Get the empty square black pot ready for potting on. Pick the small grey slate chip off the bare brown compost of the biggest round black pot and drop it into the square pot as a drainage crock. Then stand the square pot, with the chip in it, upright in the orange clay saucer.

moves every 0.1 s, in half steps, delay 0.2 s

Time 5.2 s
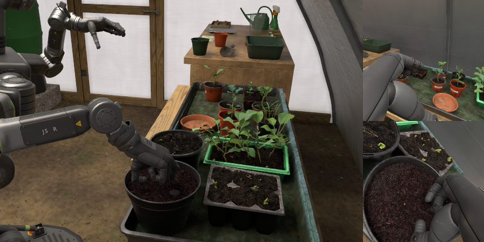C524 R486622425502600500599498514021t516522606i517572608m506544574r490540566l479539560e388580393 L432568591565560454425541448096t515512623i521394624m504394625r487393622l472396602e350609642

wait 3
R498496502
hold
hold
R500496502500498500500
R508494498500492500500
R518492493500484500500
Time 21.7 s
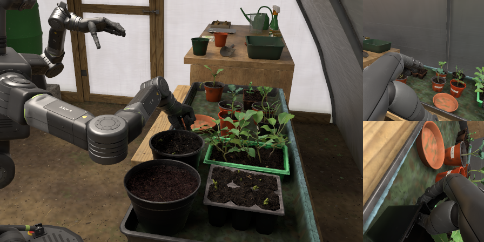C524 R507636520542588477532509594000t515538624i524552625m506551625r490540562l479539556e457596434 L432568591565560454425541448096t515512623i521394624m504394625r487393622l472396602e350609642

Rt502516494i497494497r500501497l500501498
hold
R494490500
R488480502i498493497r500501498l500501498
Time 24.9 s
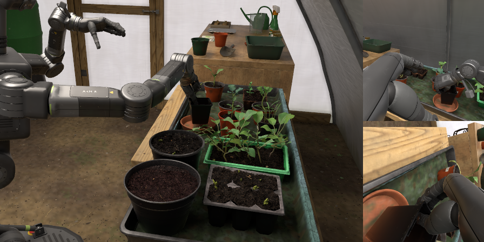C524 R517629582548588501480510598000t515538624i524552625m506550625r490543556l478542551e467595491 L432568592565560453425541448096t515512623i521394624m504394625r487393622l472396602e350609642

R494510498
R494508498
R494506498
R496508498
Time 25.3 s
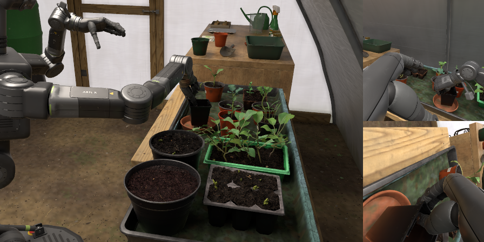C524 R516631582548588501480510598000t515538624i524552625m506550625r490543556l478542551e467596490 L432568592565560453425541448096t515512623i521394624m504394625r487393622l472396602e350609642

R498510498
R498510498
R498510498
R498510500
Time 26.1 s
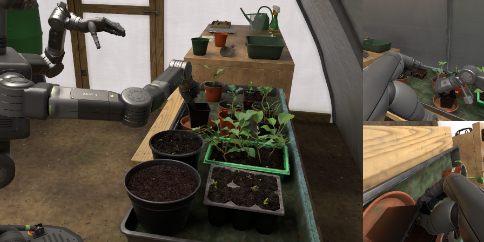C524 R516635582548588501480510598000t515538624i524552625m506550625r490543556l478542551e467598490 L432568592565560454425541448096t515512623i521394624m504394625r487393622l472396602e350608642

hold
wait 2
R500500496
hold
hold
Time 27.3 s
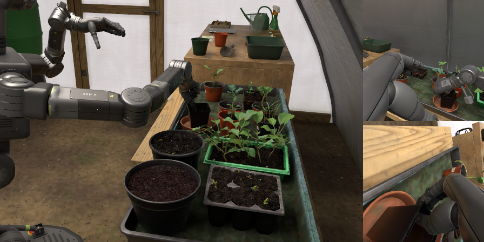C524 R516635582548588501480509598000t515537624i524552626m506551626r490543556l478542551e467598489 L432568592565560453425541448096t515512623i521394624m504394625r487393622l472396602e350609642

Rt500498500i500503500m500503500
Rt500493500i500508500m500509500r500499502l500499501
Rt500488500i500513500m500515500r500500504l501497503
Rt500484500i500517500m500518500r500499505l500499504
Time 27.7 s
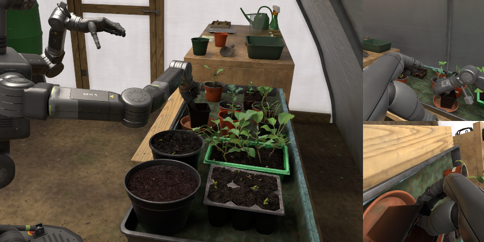C524 R516635582548588501480510598005t515535624i524555625m506554625r490543556l478542551e467598489 L432568592565560453425541448096t515512623i521394624m504394625r487393622l472396602e350609642

Rt500483500i500518500m500518500r501497505l500500505
Rt500488500i500513500m500513500r500497504l501499505
Rt500494500r500498503
Rr500500502l501499503
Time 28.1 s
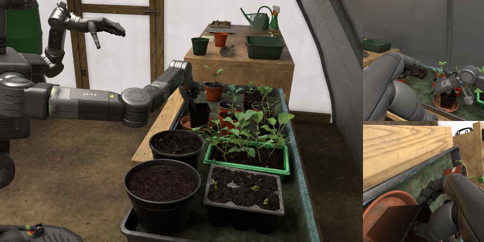C524 R516635582548588501480510598044t515517625i524576625m506576626r490540562l478540556e467598489 L432568592565560453425541448096t515512623i521394624m504394625r487393622l472396602e350608642

Rr500500502
Rr500501501
Rr500501501
R498494498
R498486498
R498474498
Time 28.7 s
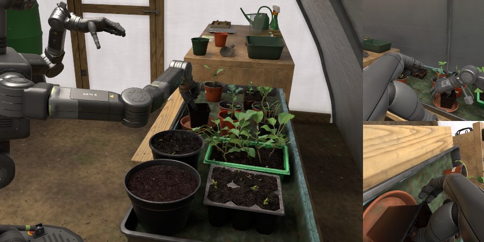C524 R516635582548588501480510598052t515513625i524580625m506580626r490540566l479539560e467598489 L432568592565560454425541448096t515512623i521394624m504394625r487393622l472396602e350609642

R498460500
R496446498
R490434492
R479426483
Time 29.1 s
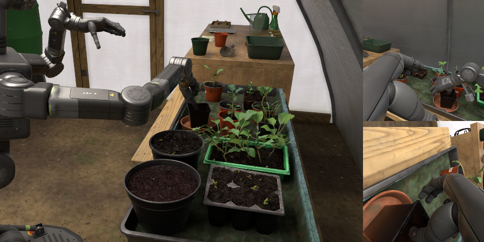C524 R516629582548588501480509598052t515513625i524580625m506580626r490540566l479539560e467595490 L432568592565560453425541448096t515512623i521394624m504394625r487393622l472396602e350609642

R465426471e507464470
R453430459
R444444454
R440458452
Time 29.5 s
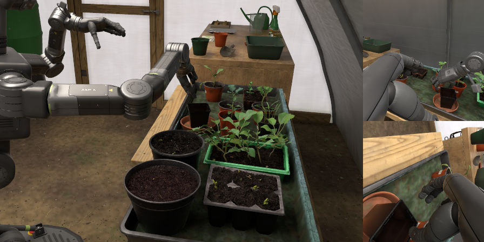C524 R511615578548588501480509598052t515513625i524580625m506580626r490540566l479539560e468588483 L432568592565560453425541448096t515512623i521394624m504394625r487393622l472396602e350608642

R444470454
R449478458
R455482463
R459484467
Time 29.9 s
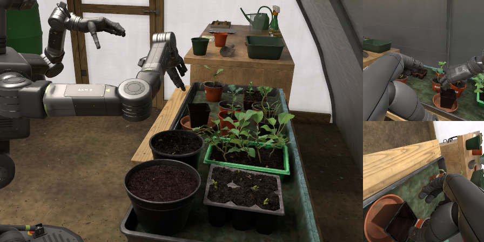C524 R500607569549587501480509598052t515513625i524580625m506580626r490540566l479539560e469587473 L432568591565560453425541448096t515512623i521394624m504394625r487393622l472396602e350609642

R465486473
R473488479
R486494488
hold
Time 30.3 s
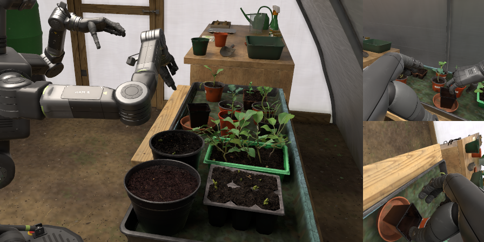C524 R492604562548588501480509598052t515513625i524580625m506580626r490540566l479539560e468587467 L432568591565560453425541448096t515512623i521394624m504394625r487393622l472396602e350609642

hold
hold
hold
hold
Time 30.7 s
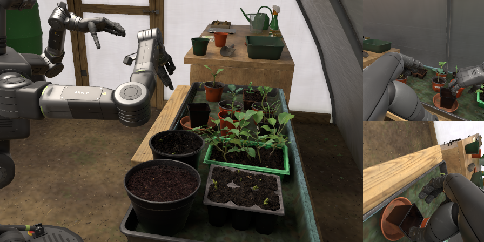C524 R491604561548588501480510598052t515513625i524580625m506580626r490540566l479539560e468587467 L432568592565560453425541448096t515512623i521394624m504394625r487393622l472396602e350609642

hold
hold
hold
hold
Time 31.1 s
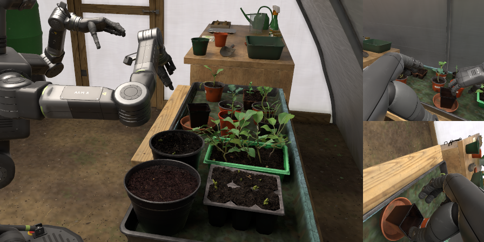C524 R491604561548588501480510598052t515513625i524580625m506580626r490540566l479539560e468587467 L432568591565560454425541448096t515512623i521394624m504394625r487393622l472396602e350609642

hold
hold
hold
hold
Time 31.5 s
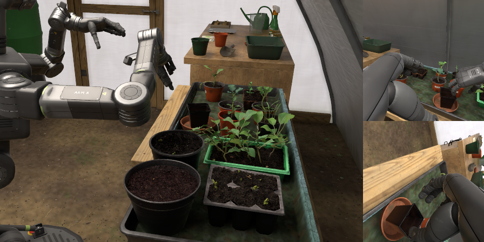C524 R491604561548588501480510598052t515513625i524580625m506580626r490540566l479539560e468587467 L432568591565560454425541448096t515512623i521394624m504394625r487393622l472396602e350609642

done
